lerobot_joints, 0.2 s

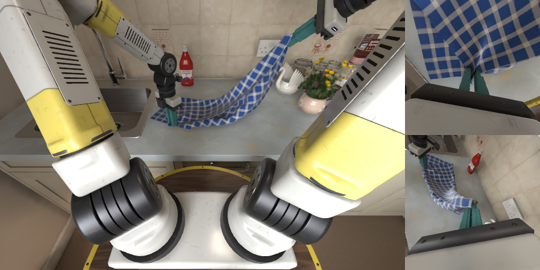R joints 26 -3 -5 104 39 61 -136, 548 -291 1240, 58 41 -70, 81 -17 56, 2. L joints 27 27 39 122 -38 44 -5, 502 135 925, 0 0 -100, -68 -73 0, 12. Head 0 45. Camera -55 0 1404, 70 0 -71, 0 -100 0
{"right_j1.pos": 25.6, "right_j2.pos": -3.1, "right_j3.pos": -5.0, "right_j4.pos": 104.3, "right_j5.pos": 38.7, "right_j6.pos": 60.7, "right_j7.pos": -135.8, "right_grip.pos": 2, "left_j1.pos": 27.3, "left_j2.pos": 27.4, "left_j3.pos": 38.8, "left_j4.pos": 121.7, "left_j5.pos": -38.2, "left_j6.pos": 44.4, "left_j7.pos": -5.2, "left_grip.pos": 11, "pan.pos": 0.1, "tilt.pos": 45.0}

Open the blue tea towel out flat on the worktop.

{"right_j1.pos": 25.6, "right_j2.pos": -3.1, "right_j3.pos": -5.0, "right_j4.pos": 104.2, "right_j5.pos": 38.7, "right_j6.pos": 60.7, "right_j7.pos": -135.8, "right_grip.pos": 0, "left_j1.pos": 27.3, "left_j2.pos": 27.5, "left_j3.pos": 38.7, "left_j4.pos": 121.6, "left_j5.pos": -38.3, "left_j6.pos": 44.3, "left_j7.pos": -5.1, "left_grip.pos": 11, "pan.pos": 0.1, "tilt.pos": 45.0}
